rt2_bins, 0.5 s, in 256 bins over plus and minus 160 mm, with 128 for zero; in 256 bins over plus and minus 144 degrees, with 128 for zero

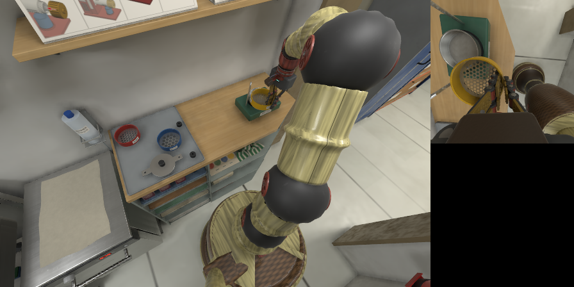R 441 -354 172, 1 1 -100, -99 -15 -1, 6. Base. Camera 36 156 775, 47 -24 -85, -46 -89 0

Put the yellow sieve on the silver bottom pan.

0 187 84 113 128 128 128 255 128 128 128
